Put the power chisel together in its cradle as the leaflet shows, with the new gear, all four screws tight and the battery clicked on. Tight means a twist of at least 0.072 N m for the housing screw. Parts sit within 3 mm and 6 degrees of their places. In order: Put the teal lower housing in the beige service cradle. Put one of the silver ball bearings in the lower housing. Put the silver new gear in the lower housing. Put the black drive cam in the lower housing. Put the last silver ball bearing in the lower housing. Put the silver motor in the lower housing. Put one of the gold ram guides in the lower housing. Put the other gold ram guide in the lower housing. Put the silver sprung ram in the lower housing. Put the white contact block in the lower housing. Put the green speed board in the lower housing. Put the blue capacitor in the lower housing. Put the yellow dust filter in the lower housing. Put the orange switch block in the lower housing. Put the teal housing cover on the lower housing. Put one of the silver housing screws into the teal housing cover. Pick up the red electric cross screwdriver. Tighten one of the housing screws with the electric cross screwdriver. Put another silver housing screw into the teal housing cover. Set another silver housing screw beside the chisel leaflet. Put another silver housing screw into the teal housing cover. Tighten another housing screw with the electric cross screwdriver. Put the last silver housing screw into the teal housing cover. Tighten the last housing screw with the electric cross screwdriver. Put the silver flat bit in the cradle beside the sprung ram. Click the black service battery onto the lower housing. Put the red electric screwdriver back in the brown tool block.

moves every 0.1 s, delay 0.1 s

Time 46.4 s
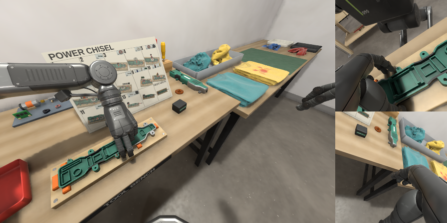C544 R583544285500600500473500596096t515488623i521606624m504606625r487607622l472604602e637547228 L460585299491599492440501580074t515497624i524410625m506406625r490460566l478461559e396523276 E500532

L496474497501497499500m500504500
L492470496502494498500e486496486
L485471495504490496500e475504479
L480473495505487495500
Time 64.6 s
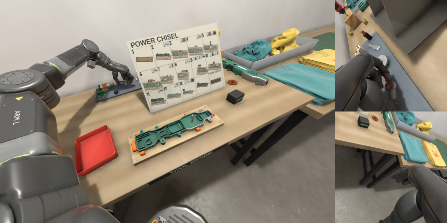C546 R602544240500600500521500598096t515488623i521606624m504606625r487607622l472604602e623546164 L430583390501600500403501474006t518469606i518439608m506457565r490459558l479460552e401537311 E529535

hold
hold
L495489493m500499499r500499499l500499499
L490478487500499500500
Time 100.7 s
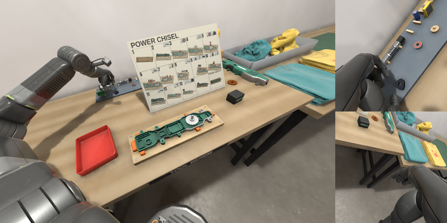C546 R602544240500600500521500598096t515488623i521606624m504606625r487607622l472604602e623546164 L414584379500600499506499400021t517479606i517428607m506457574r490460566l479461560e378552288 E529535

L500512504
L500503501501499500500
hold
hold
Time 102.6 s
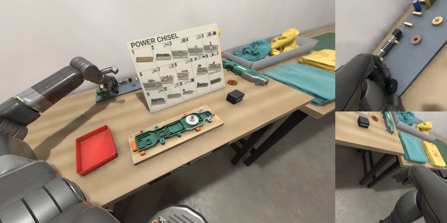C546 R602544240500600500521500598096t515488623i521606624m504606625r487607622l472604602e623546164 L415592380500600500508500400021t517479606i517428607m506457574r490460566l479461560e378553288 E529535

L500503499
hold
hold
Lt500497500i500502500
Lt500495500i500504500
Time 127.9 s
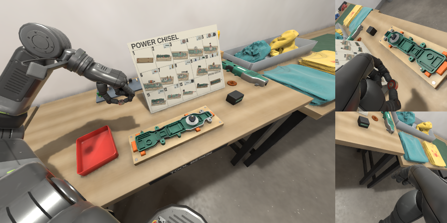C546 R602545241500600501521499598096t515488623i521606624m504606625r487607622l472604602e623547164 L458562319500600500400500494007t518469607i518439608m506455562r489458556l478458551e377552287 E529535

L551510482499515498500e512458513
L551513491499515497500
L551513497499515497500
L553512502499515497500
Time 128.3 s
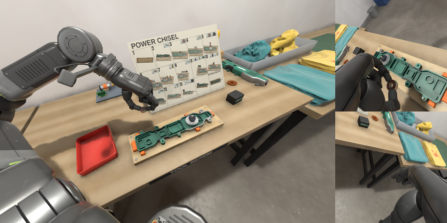C546 R602544241500600501521499598096t515488623i521606624m504606625r487607622l472604602e623547164 L479566314501600499401501516007t517469607i518439608m506455562r490457556l478458551e385532294 E529535

L553513504499515497500
L552513504499515496500
L550514502499515496500
L550518504499513497500
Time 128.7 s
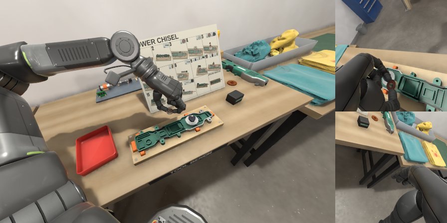C546 R602545241500600501521500598096t515488623i521606624m504606625r487607622l472604602e623547164 L500572316504600497407505537007t517469607i518439608m506455562r490457556l478458551e403519306 E529535

L548521507499510498500
L536520508
L522517508500502498500e521511515
L509509504
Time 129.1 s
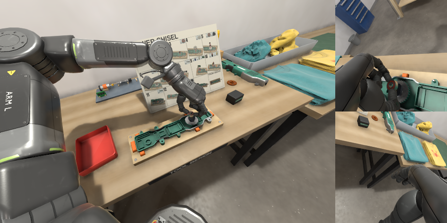C546 R602545241500600500521500598096t515488623i521606624m504606625r487607622l472604602e622547164 L515580319505600496411506545007t517469607i518439608m506455562r490457556l478458551e419520315 E529535

hold
hold
hold
L499500500
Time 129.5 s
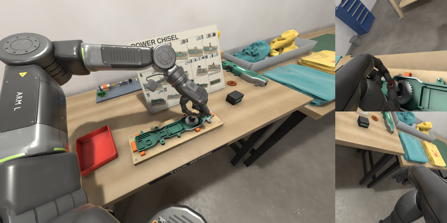C546 R602545241500600501521500598096t515488623i521606624m504606625r487607622l472604602e622547164 L516581320506600496411507545007t517469607i518439608m506455562r490457556l478458551e420521316 E529535

hold
hold
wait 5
L497498500501500501500t501497498
L495497500502500501500
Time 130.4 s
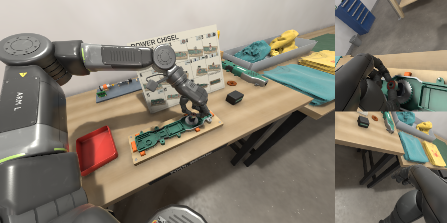C546 R602545241500600500521500598096t515488623i521606624m504606625r487607622l472604602e622547164 L516581320506600496411507545007t517469607i518439608m506455562r490457556l478458551e420521316 E529535

hold
L498498500501500500500
L499499500
hold
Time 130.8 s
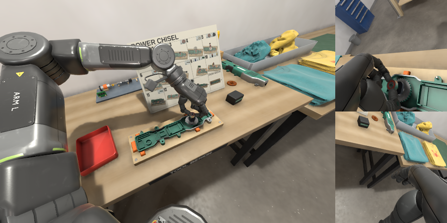C546 R602545241500600501521500598096t515488623i521606624m504606625r487607622l472604602e622547164 L515581320505600498411505545007t518469607i518439608m506455562r490457556l478458551e419520316 E529535

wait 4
L499500499
hold
L499501500
L499502500
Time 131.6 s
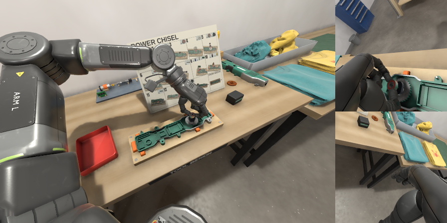C546 R602545241500600501521500598096t515488623i521606624m504606625r487607622l472604602e622547164 L515581320505600498411505545007t518469607i518439608m506455562r490457556l478458551e419521316 E529535

L498502500
L498502499
L498502499
L498503499
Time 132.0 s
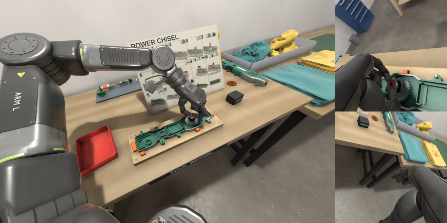C546 R602545241500600501521500598096t515488623i521606624m504606625r487607622l472604602e622547164 L515582320505600498411505545007t518469607i518439608m506455562r490457556l478458551e419521316 E529535

L498503499
L498503499
L498502499
hold
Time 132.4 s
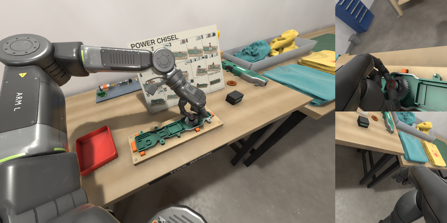C546 R602545241500600500521500598096t515488623i521606624m504606625r487607622l472604602e622547164 L514584320505600498411505545007t518469607i518439608m506455562r490457556l478458551e419522316 E529535

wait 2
L498500500
L498501500
L498501500
hold
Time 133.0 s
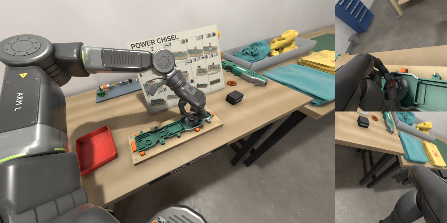C546 R602545241500600501521500598096t515488623i521606624m504606625r487607622l472604602e622547164 L514584320505600498411505545007t518469606i518439608m506455562r490457556l478458551e419522316 E529535

hold
Lt500499499i501504498
Lt500501500i500501500
Li500499500
Lt500502500i500498500
Lt500503500i500498500
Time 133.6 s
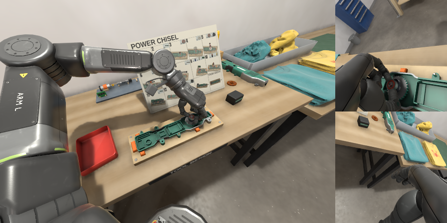C546 R602545241500600501521500598096t515488623i521606624m504606625r487607622l472604602e622547164 L514584320505600498411505545009t518470606i518437608m506455562r490457556l478458551e419522316 E529535

Lt500504501i500497500
Lt499508502i499490500m500501504r500502503l500502502
Lt499507500i498489499m500502507r500503504l501503503
Li498491500m500502508r500502507l500501504
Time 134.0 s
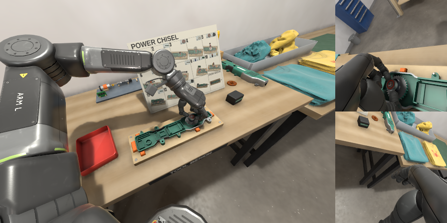C546 R602545241500600500521500598096t515488623i521606624m504606625r487607622l472604602e622547164 L514584320505600498411505545018t517476608i517431608m506456564r490458558l478460552e419522316 E529535

Li499498500m500500506l500500503
Li500502500m500499505r500500504l500500502
Ll500500502
Lr500500502
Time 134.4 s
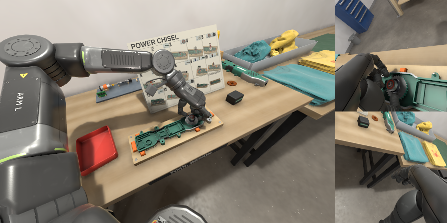C546 R602545241500600501521500598096t515488623i521606624m504606625r487607622l472604602e622547164 L514584320505600498411505545023t517479606i516427608m506456573r490460564l478461556e419522316 E529535

Lm500500501r500500502l501500502
hold
L499496499l501500502
L500491499
L498486499500498500500l500500501
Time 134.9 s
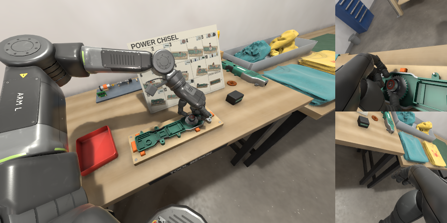C546 R602545241500600500521500598096t515488623i521606624m504606625r487607622l472604602e622547164 L514583320505600498411505545022t517479606i517428607m506456574r490460566l479461559e419521316 E529535

L494482498500495501500
L489481496501492501500
L485482496501489502500
L483484496500487502500
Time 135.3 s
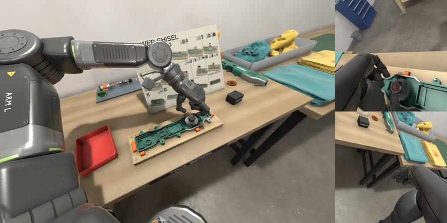C546 R602545241500600500521500598096t515488623i521606624m504606625r487607622l472604602e622547164 L512577319504600499407504538022t517479606i517428607m506456574r490460566l479461559e414517312 E529535

L484485496500486502500
L486486497500488502500
L490488498500491502500
L494493498500495501500
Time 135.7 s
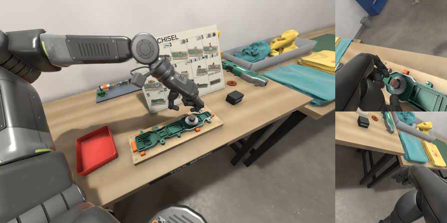C546 R602545241500600501521500598096t515488623i521606624m504606625r487607622l472604602e623547164 L506571318501600499402501520022t517479606i517428607m506456574r490460566l479461559e408514306 E529535

hold
L499499500
hold
hold
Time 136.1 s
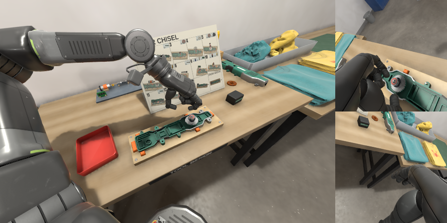C546 R602545241500600501521500598096t515488623i521606624m504606625r487607622l472604602e622547164 L505570318501600499402501517022t517479606i517428607m506456574r490460566l479461559e407513305 E529535

hold
B499499500
B494493501
B487484503
B482478504
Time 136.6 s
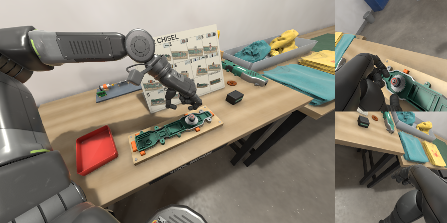C546 R602545241500600500521500598096t515488623i521606624m504606625r487607622l472604602e624547161 L505570317501600499402501517022t517479606i517428607m506456574r490460566l479461559e408513302 E529535

B483481503
hold
hold
hold
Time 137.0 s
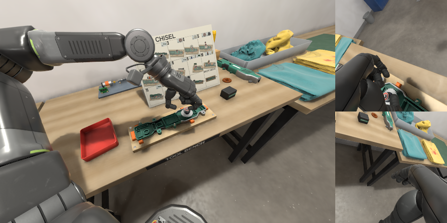C545 R602545241499600501522499598096t515488623i521606624m504606625r487607622l472604602e622547167 L505569318500600500402500518022t517479606i517428607m506456574r490460566l479461559e406514308 E529535

hold
hold
hold
hold
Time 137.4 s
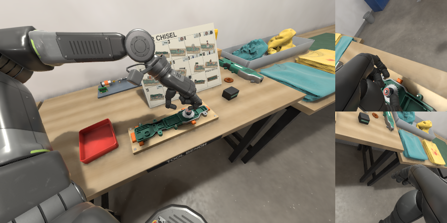C546 R602545241500600501521500598096t515488623i521606624m504606625r487607622l472604602e622547164 L505570317500600499402501518022t517479606i517428607m506456574r490460566l479461559e407513305 E529535

hold
hold
Li500500501
Lt500502505i500496507m500500506
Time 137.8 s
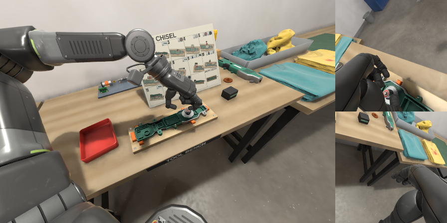C546 R602545241500600501521500598096t515488623i521606624m504606625r487607622l472604602e623547164 L505570318501600499402501518022t517479606i517428607m506456574r490460566l479461559e407513305 E529535

Lt502511514i501485515m499494525
Lt500523517i504474516m498469545
Lt499529511i505474508m501443542
Lt499520503i502490502m502444524
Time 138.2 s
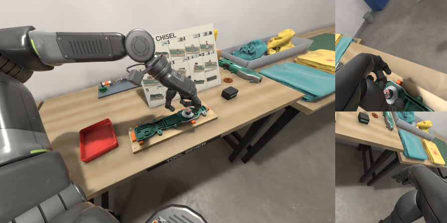C546 R602545241500600501521500598096t515488623i521606624m504606625r487607622l472604602e622547164 L505570318500600499402501518059t518496623i520402625m506442612r490460566l479461559e407513305 E529535

Lt498510499i503495499m500465505
Lt498504499
Lm500496500
hold
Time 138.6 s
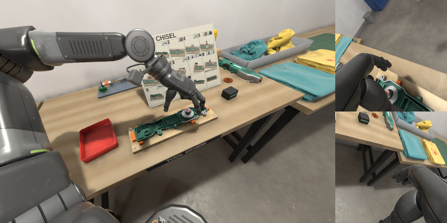C546 R602545241500600501521500598096t515488623i521606624m504606625r487607622l472604602e622547164 L505570318500600499402501518096t515512623i523394624m506394625r490460566l479461559e407513305 E529535

hold
L487498502500495500500t500495501i500509501m500506500
L473496504500490500500t500489501i500515501m500511499
L459492505500486500500t500488501i500514501m500511500
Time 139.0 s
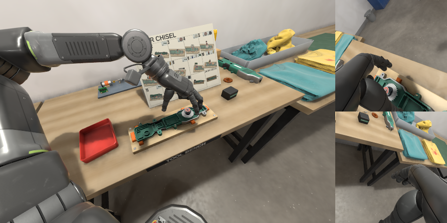C546 R602545241500600500521500598096t515488623i521606624m504606625r487607622l472604602e622547164 L500569318501600499401501511090t515507624i523404625m506400625r490460566l479461559e402515302 E529535

L450489504500483500500t500487500i500512500m500512500
L447489503500481500500t500488500i500512500m500513500
L447490503500481501500t500487500i500511500m500512500
L448492506500481501500t500494500i500505500m500510500
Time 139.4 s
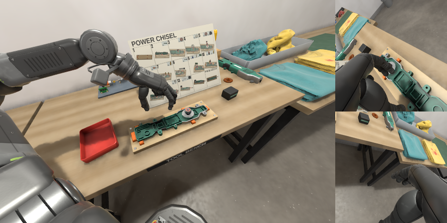C546 R602545241500600501521499598096t515488623i521606624m504606625r487607622l472604602e623547164 L479565320501600499401501485059t515491624i523419625m506416625r490460566l479461559e384529291 E529535

L450492509500481501500t500496500i500503500m500505500
L451493509500481501500t500497500m500503500
L451493509500481502500i500502500
L455495512499481502500t501493499i500504499m500504499r500500497l500500498
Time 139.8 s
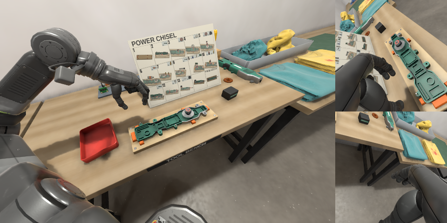C546 R602545241500600501521499598096t515488623i521606624m504606625r487607622l472604602e623547164 L459563323502600500409502459049t515486624i523422625m506421625r490460566l479461559e377557288 E529535

L460496516499481501500t500499500i500501500m500501500r501500500l500501500e502530497
L467498521500481501500i500498500r500500501l500500501
L471500523500481502500
L473501523500481502500m500499500
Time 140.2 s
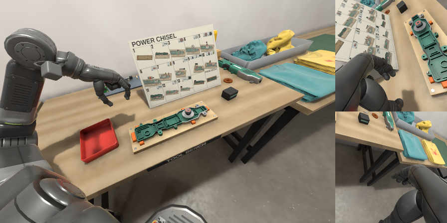C546 R602545241500600501521499598096t515488623i521606624m504606625r487607622l472604602e623547164 L445562331502600500423501436047t515485624i523422625m506422625r490460566l479461560e378568287 E529535

L473501523500480501500
L473501523500480501500
L472500523500481501500
L472499523500481501500
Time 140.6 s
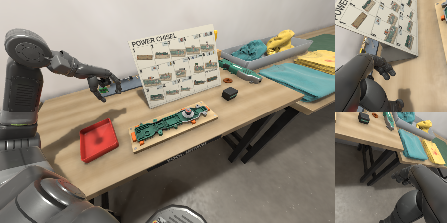C546 R602545241500600501521499598096t515488623i521606624m504606625r487607622l472604602e623547164 L434563340501600499444500417048t515485624i523421625m506422625r490460566l478461560e378570286 E529535

L472498524500481501500
L473498524501481501500
L474498524501481501500
L474499524501481500500
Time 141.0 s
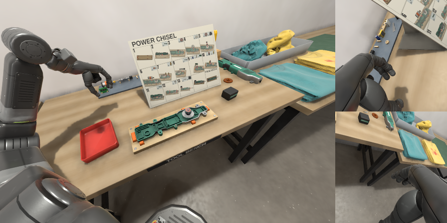C546 R602545241500600501521499598096t515488623i521606624m504606625r487607622l472604602e623547164 L422563350501600500468500405048t515485624i523421625m506422625r490460566l478461560e378569286 E529535

L474501525500481500500
L475503531500481501500
L477503539500481501500
L478503543501482501500
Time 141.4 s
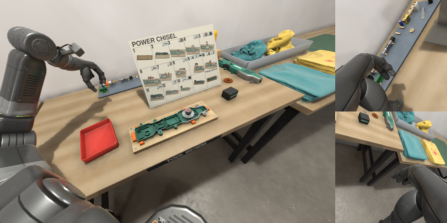C546 R602545241500600501521499598096t515488623i521606624m504606625r487607622l472604602e623547164 L412564363501600499496499400048t515485624i523421625m506422625r490460566l478461560e378563287 E529535

L479503545501483501500
L478505547501483500500
L479505547501483500500e510451510
L480506548501483500500
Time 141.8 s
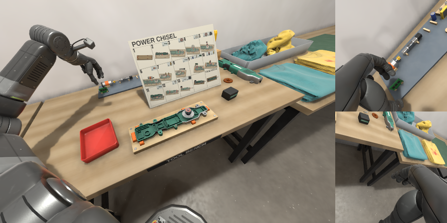C546 R602545241500600501521499598096t515488623i521606624m504606625r487607622l472604602e623547164 L402566382501600499520499402048t515485624i523421625m506422625r490460566l478461560e379544289 E529535

L483507549501484500500
L485513545502487500500
L486522538501491501500
L489524527501495500500
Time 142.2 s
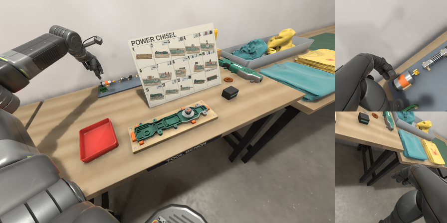C546 R602544241500600501521499598096t515488623i521606624m504606625r487607622l472604602e623547164 L394572400501600499538499408048t515485624i523421625m506422625r490460566l478461560e391529300 E529535

L494519516
L497510507
hold
hold
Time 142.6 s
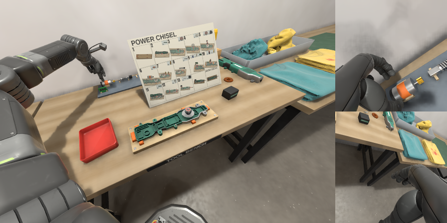C546 R602544241500600500521500598096t515488623i521606624m504606625r487607622l472604602e623547164 L392577404501600500539500408048t515485624i523421625m506422625r490460566l478461560e394530303 E529535

L501499499
hold
hold
hold
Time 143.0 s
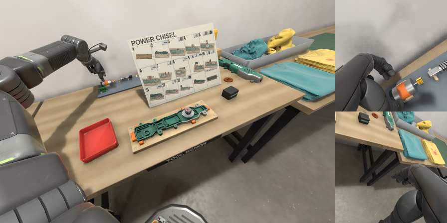C546 R602544241500600500521500598096t515488623i521606624m504606625r487607622l472604602e623547164 L393577404501600500539500408048t515485624i523421625m506422625r490460566l478461560e394530303 E529535

hold
hold
L501498499
L502498499
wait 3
L502502498500500501500
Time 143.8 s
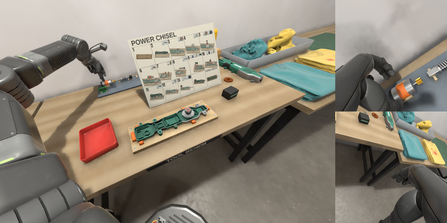C546 R602544241500600500521500598096t515488623i521606624m504606625r487607622l472604602e623547164 L393577404501600500539500408048t515485624i523421625m506422625r490460566l478461560e394530303 E529535

L503506498
L502509499
L501510499
L501511499
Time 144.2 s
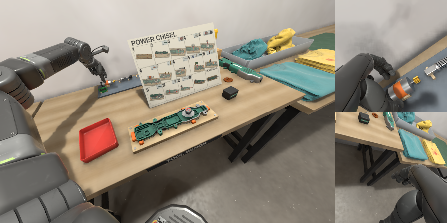C546 R602544241500600500521500598096t515488623i521606624m504606625r487607622l472604602e623547164 L394581404500600500540500408048t515485624i523421625m506422625r490460566l478461560e394531303 E529535

L501510499
L500508499
L500505499
L500503500
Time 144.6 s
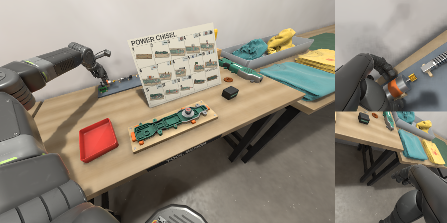C546 R602544241500600500521500598096t515488623i521606624m504606625r487607622l472604602e623547164 L394585404500600500540500408048t515485624i523421625m506422625r490460566l478461560e393532303 E529535

L501502500
hold
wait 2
Lt500495500i500505500m500505500
hold
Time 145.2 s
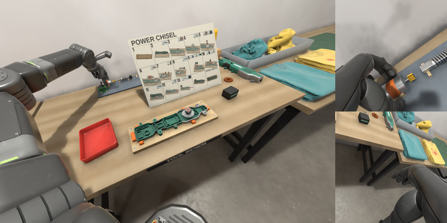C546 R602544241500600500521500598096t515488623i521606624m504606625r487607622l472604602e623547164 L394586404500600500539500408048t515485624i523421625m506422625r490460566l478461560e393532304 E529535

Lt500495500i500505500m500505500
Lt500496500i500505500m500505500
Lt500496500i500505500m500505500
Lt500496500i500505500m500505500
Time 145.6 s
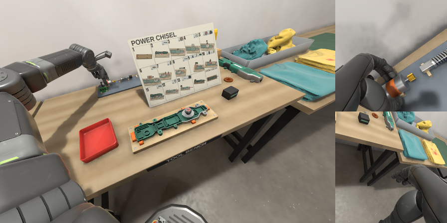C546 R602544241500600500521500598096t515488623i521606624m504606625r487607622l472604602e623547164 L394586404500600500539500408035t515479624i523428625m506429625r490460566l478461560e393532303 E529535

Lt500496500i500499500m500499500
Lt500496500i500499500m500499500
Lt500499500i500501500m500501500
Lt501490498i500508499m500508498r500500498l500500499
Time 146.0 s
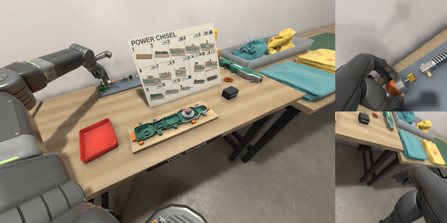C546 R602544241500600500521500598096t515488623i521606624m504606625r487607622l472604602e623547164 L394585404500600500539500408032t515475625i523429626m506428626r490460566l478461560e393532304 E529535

Lt502478493i499514497m499514495r500500497l501500497
Lt503470489i498517495m499517493
Lm499516494r500500497l501499497
Lt503471489i498517495m500516494r500500497
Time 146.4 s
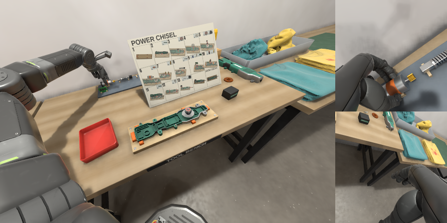C546 R602544241500600500521500598096t515488623i521606624m504606625r487607622l472604602e623547164 L394585404500600500539500408027t515473624i524431625m506431625r490460564l479461557e393532303 E529535

Ll500500498
Lr500500497l500500498
L500499499
L500498499r500499497l500499498
L500496498
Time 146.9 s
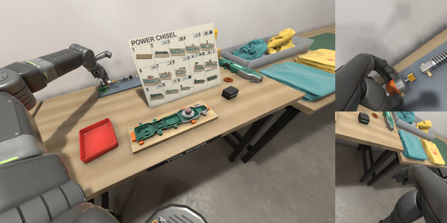C546 R602544241500600500521500598096t515488623i521606624m504606625r487607622l472604602e623547164 L394585404500600500540500408027t515473624i524431625m507431625r490460560l479460554e393532304 E529535

L500494498r500499498l500499498
L500491498
L501489499
L501487499t503471489r500499499l500499499
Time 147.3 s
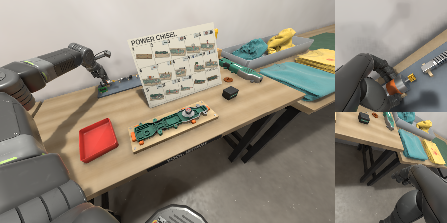C546 R602544241500600500521500598096t515488623i521606624m504606625r487607622l472604602e623546164 L394584404500600500540500408027t515473624i524432625m507431625r490459557l478459552e393532303 E529535

L500486499
L500483499
L501482500i498516495r500499499
L502480499
